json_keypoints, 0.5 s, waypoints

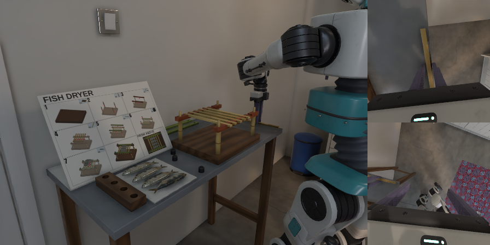R 340 -272 263, 0 0 -100, -77 -64 0, 128. L 567 13 15, 0 0 -100, 56 -83 1, 25. Base. Camera -530 732 412, 92 -25 -31, -27 -96 0
{"right": {"points": [339.4, -272.3, 382.8, 396.3, -224.5, 263.0, 282.9, -319.5, 262.7]}, "left": {"points": [566.2, 13.2, 135.3, 579.0, -5.9, 15.4, 554.1, 31.3, 15.2]}, "base": [0.0, 0.0, 0.000]}

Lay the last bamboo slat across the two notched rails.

{"right": {"points": [339.5, -272.2, 382.8, 396.4, -224.4, 263.0, 282.9, -319.4, 262.7]}, "left": {"points": [566.3, 13.7, 135.2, 572.3, 4.9, 15.3, 561.2, 21.5, 15.2]}}
